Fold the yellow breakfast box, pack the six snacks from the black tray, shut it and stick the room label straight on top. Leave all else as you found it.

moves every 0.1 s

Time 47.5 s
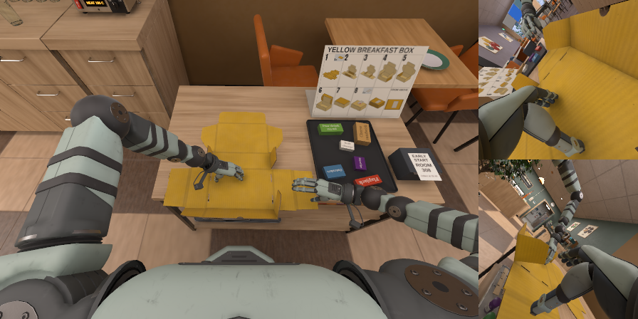C560 R559659308440577519426437523081t513490603i518589604m503590606r490590602e625585252 L491675329502600501401502490081t513508603i518411604m503410605r489410602e437567310 E500560

R538514496506498518500
R533517496505498516500
R526521496504498514500
R514530496502499510500
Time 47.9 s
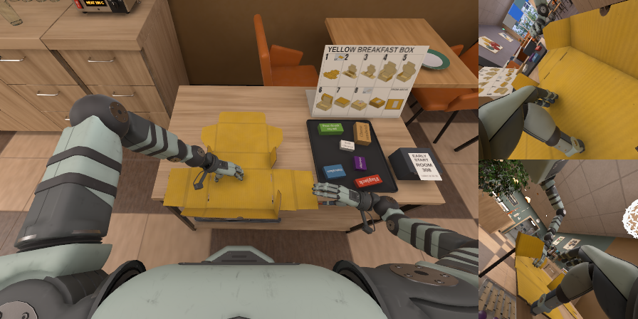C560 R574665306422559522443419515081t513490603i518589604m503590606r490590602e617604251 L490674329502600501401502490081t513508603i518411604m503410605r489410602e437566310 E500560

R499538497
R492529500 Lm501508503
R494512501
hold
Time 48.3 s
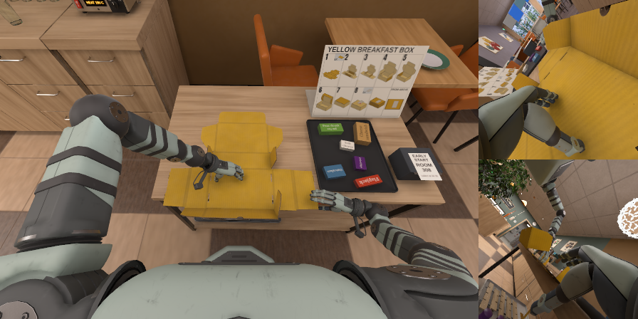C560 R574677305420556522446417515081t513490603i518589604m503590606r490590602e607617252 L491674329502600501401503490081t513508603i518411604m504410605r489410602e437566310 E500560

hold
hold
Lm500507502
R496500501
R487501503
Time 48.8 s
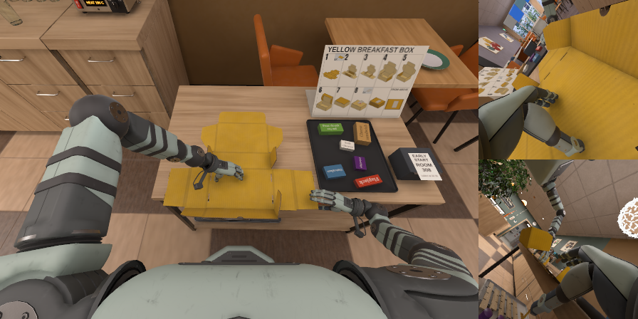C560 R573677306420556522446417515081t513490603i518589604m503590606r490590602e607617252 L491674329503600501401503490081t513508603i518411604m504410606r489410602e437566310 E500560

R479500504
R480490503
R485478502 Lm500507501
R490466501
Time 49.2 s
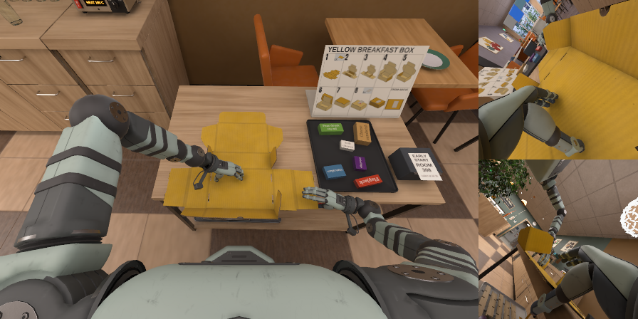C560 R566673307420556522446417515081t513489603i518589604m503590606r490590602e611612253 L491674329503600501401503490081t513508603i518411604m504410606r489410602e437566310 E500560

R491457501
R487454501
R481454501e520459496
R475456501500500499500
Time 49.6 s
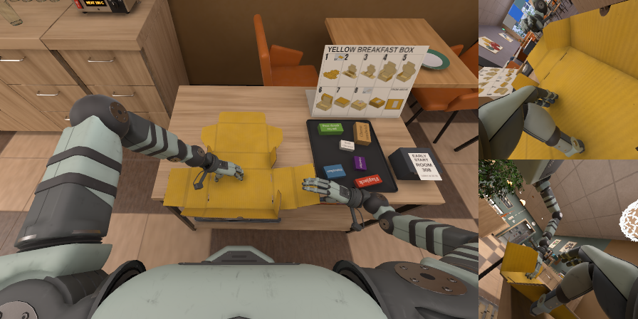C560 R560654307420556522446417515081t513489603i518589604m503590606r490590602e621594253 L490674329502600501401502490081t513508603i518411604m503411605r489410602e437566310 E500560

R469460502499500496500 Lt499498500
R462466505498500492500
R457473506497500488500
R453480507496499486500 Lm500507502
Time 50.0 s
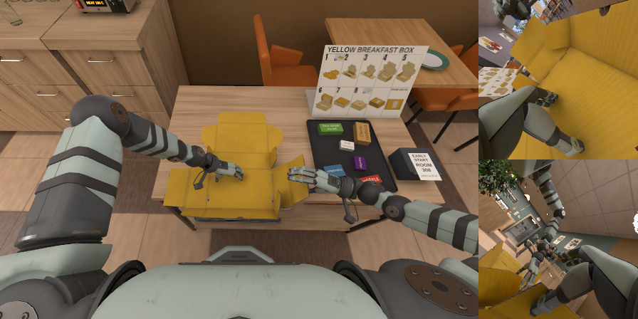C560 R545640309428566521437425518081t513488603i518589604m503590606r490590602e625582252 L490675329502600501401502490081t513508602i518411604m503410605r489410602e437567310 E500560

R452487508496499485500
R452497509496500484500t499503501e491508525
R453505509496500485500e486514532 Lt500498501
R456512507497500490500e482518534
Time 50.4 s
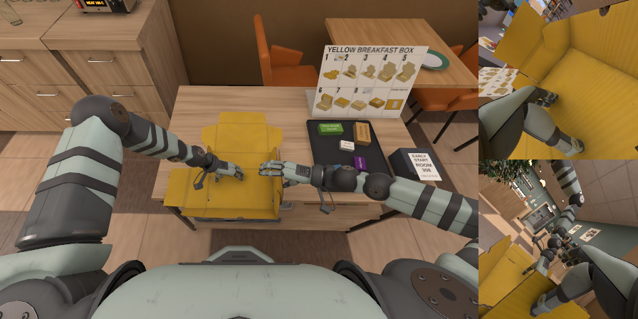C560 R525638313444582516421442522081t512489603i518589604m503590606r490590602e622585262 L491675329502600501401502490081t513508603i518411604m503410605r489410602e437567310 E500560

R460516505498500494500e480520531
R465520503
R470520502t500502500 Lt500498500
R482513500
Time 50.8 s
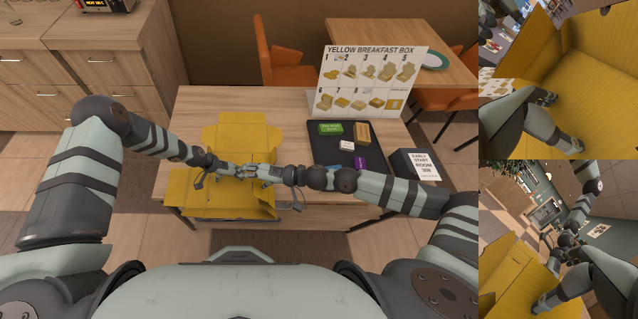C560 R510646314449585514418447523081t513490604i518589604m503590606r490590602e613593274 L491675329502600501401502490081t513508603i518411604m503411605r489410602e437567310 E500560

R497503500t500501500
R517490499501500501500
R532480498501500502500t501501500
R539478497501500504500
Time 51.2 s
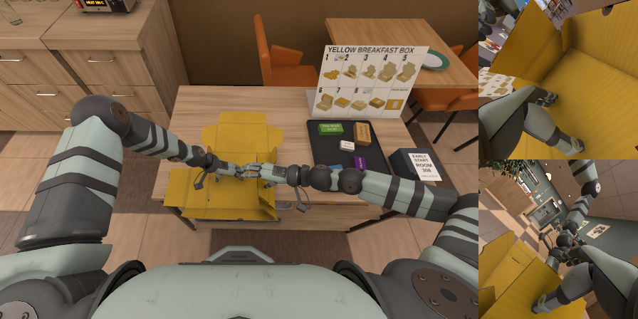C560 R516643314448584515419446522081t512491603i518589604m503590606r490590602e617589269 L491675329502600501401502490081t513507603i518411604m503410605r489410602e437566310 E500560

R541481495502500507500t501501500 Lm500507503
R543489493503500510500
R544496492503500513500
R544504492504500515500t500499500 Lm500507502
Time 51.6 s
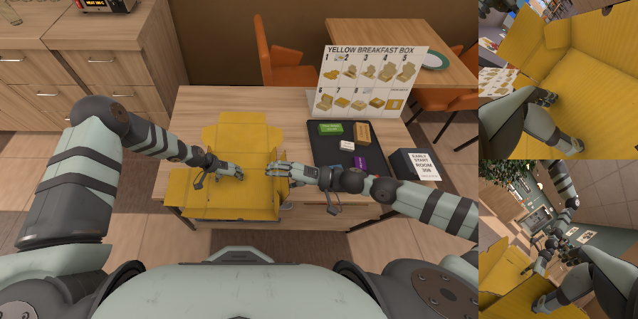C560 R535637311437576518427434520081t513492603i518589604m503590606r490590602e625581256 L491675329503600501401503490081t513507603i518411604m503410606r489410602e437567310 E500560

R543510493504500515500t500498500
R542517492504500515500
R542517493503500512500
R543502499500500500500
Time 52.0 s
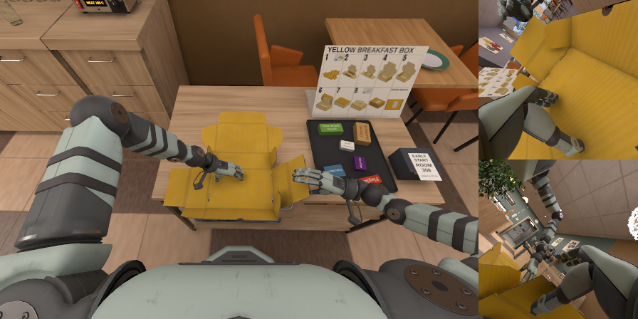C560 R553642308423559522443420516081t513489603i518589604m503590606r490590602e625584251 L491675329503600501401503490081t513507603i518411604m503410606r489410602e437567310 E500560

R540485506497500489500 Lm500507501
R523476510496499484500
R504474511495499482500 Lm500506501
R489474511495498482500
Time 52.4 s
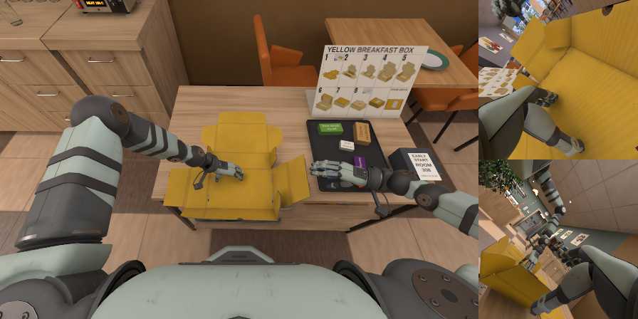C560 R565634312436575518427434519081t513489603i518589604m503590606r490590602e627573245 L490675329502600501401503490081t513508603i518411604m503411605r489410602e437567310 E500560

R479476510495498481500
R471481510495498481500 Lm500506502
R465488511495498481500e494506527 L494503496
R458499513495497481500 L491484493
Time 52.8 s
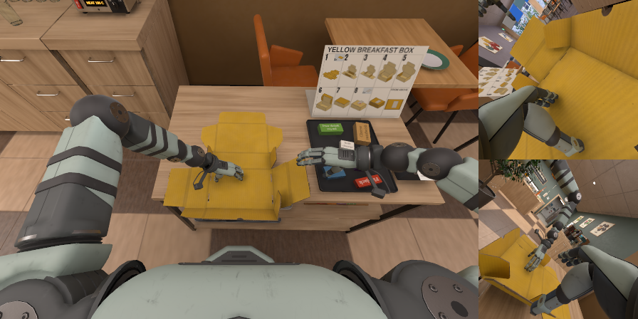C560 R554627316460591510412458521081t513489603i518589604m503590606r490590602e627572251 L490674329502600501401502490081t513507603i518411604m503409605r489410602e437566310 E500560

R451508513496497481500 L487462491499499502500t500502501e486461494
R449509513497497481500 L486450488500497500500t500504500m500499499
R449511510497497482500 L481454481501496498500m500495498
R451517511497498483500 L474470471502494495500t500502500
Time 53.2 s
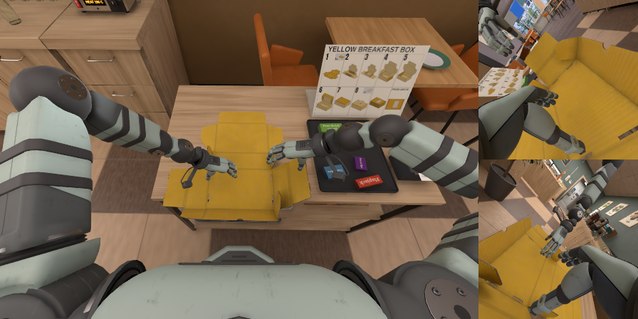C560 R534631321486599503403486518081t513489603i518589604m503590606r490590602e616577275 L484656323502600501401502486081t513509603i518411604m503413606r489410602e428548304 E500560

R456526511497499486500 L468484463502492492500
R467539509499499492500 L464492459502490491500
R479549506500499497500e475526516 L464494458502490492500
R486552504e481530507 L464494457502490492500
